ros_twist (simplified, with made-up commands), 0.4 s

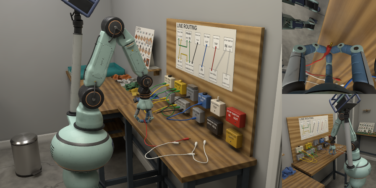R 281 4 41, -1 0 -100, 99 -16 -1, 11, tips 0 -16 131, 11 6 131, -11 6 131. Base. Camera -290 -1508 714, 33 90 -29, 94 -35 -2

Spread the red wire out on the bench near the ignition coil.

twist: {linear: {x: 0.018, y: 0.043, z: -0.080}, angular: {x: -0.01, y: 0.00, z: -0.04}}
gripper: {position: 0.000}
thumb: {thumb_x: 0.000, thumb_y: 0.000, thumb_z: 0.000}
index: {index_x: 0.000, index_y: 0.000, index_z: 0.000}
middle: {middle_x: 0.000, middle_y: 0.000, middle_z: 0.000}
cmd_vel: {linear: {x: 0.000, y: 0.000}, angular: {z: 0.000}}
